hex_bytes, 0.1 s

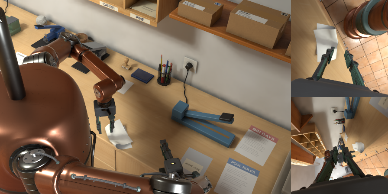R 125 1083 826, -18 22 96, 14 97 -20, 17. L -138 1269 1066, -1 100 0, -98 -1 -21, 42. Camera 1348, 3 70 71, 100 -5 0

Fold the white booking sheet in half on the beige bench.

800800800800800800E12800800800800800800B14
